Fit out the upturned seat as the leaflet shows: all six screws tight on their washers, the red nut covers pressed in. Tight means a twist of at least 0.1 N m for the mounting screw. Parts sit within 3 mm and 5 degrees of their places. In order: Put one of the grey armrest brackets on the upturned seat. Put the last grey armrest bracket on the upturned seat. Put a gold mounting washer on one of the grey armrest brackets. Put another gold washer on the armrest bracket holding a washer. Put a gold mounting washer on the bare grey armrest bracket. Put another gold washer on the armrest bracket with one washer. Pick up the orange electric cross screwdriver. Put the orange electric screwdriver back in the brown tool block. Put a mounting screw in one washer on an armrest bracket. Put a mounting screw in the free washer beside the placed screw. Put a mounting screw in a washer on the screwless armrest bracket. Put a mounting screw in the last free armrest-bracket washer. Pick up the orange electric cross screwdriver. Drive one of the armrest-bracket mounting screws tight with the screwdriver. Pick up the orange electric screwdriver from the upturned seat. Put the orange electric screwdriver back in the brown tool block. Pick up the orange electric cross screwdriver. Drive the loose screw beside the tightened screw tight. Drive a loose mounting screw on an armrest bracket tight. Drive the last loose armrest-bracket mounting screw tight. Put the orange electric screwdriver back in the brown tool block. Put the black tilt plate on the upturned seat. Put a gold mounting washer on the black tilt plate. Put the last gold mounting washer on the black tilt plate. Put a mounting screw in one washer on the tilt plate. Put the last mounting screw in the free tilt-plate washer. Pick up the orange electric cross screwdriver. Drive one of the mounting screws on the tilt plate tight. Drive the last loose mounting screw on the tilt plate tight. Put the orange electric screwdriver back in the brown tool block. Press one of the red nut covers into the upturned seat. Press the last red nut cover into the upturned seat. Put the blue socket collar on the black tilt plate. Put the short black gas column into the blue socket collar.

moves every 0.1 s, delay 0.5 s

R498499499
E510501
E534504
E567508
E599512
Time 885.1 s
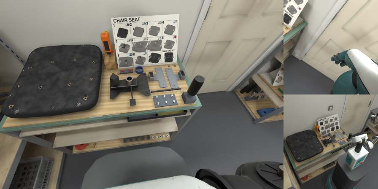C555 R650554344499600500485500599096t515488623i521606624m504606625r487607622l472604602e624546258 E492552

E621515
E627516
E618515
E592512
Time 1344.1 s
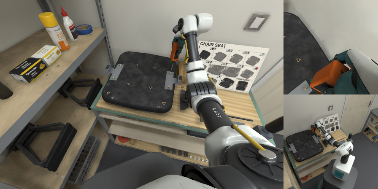C550 R554599418495600502479497598036t514521624i523571625m506571625r490543556l478542551e556588323 E480550

hold
hold
R499503498
hold
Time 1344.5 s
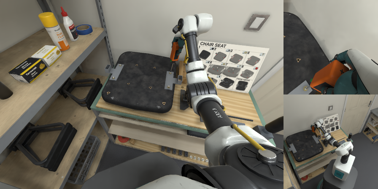C550 R553599418495600503479497598036t514521624i523571625m506571625r490543556l478542551e556588323 E480550

hold
R499502499
hold
hold
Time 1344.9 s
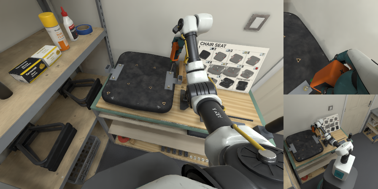C550 R553599418495600502479497598036t514521624i523571625m506571625r490543556l478542551e556588322 E480550

hold
R499503498
hold
hold
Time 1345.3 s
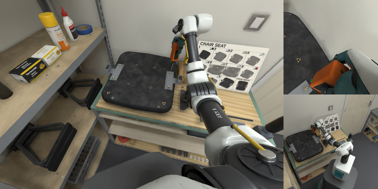C550 R553599418495600503479496598036t514521624i523571625m506571625r490543556l478542551e556588323 E480550

R500502499
hold
hold
hold
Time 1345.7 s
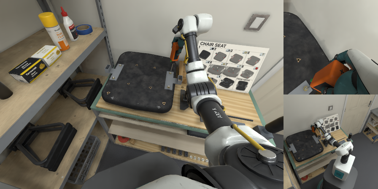C550 R553599418495600503479497598035t514521624i523571625m506571625r490543556l478542551e556588322 E480550

R499503498
hold
R499502498
hold
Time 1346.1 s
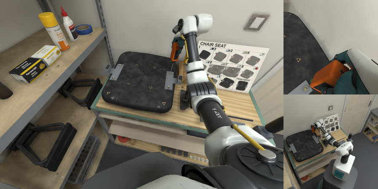C550 R554599418495600502479497598036t514521624i523571625m506571625r490543556l478542551e556588322 E480550

hold
hold
R499503499
hold
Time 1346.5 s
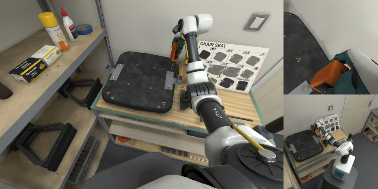C550 R553599418495600503479496598036t514521624i523571625m506571625r490543556l478542551e556588322 E480550

hold
hold
hold
hold
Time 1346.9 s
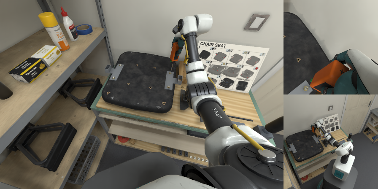C550 R553599418495600502479497598036t514521624i523571625m506571625r490543556l478542551e556588322 E480550

hold
hold
hold
hold
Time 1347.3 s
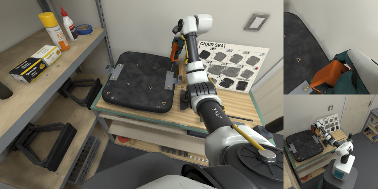C550 R553599418495600503479497598036t514521624i523571625m506571625r490543556l478542551e556588322 E480550

hold
hold
R500503498
hold
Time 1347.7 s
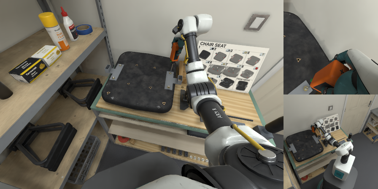C550 R553599418495600502479497598036t514521624i523571625m506571625r490543556l478542551e556588322 E480550

hold
hold
hold
hold
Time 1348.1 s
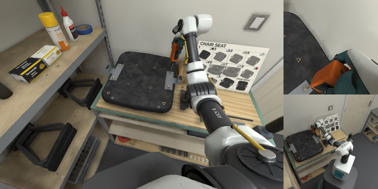C550 R553600418495600502479497598035t514520624i523571625m506571625r490543556l478542551e556588322 E480550

hold
hold
hold
R499503498
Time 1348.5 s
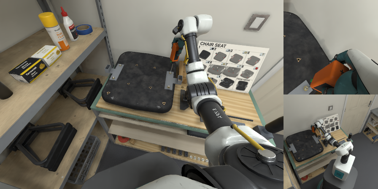C550 R553600418495600503478496598035t513520624i524571625m506572625r490543556l478542551e556588322 E480550

hold
hold
hold
hold
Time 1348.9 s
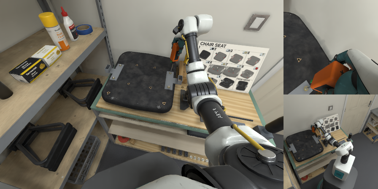C550 R554600418495600503478496597035t512520624i524569625m506571625r490543556l478542551e557588322 E480550

R500502499
hold
hold
R499502498
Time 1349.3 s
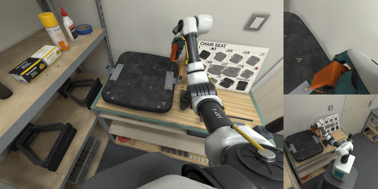C550 R553600418495600503478496597035t510519624i524569625m507571625r490543556l478542551e557588322 E480550

hold
hold
hold
R500502499
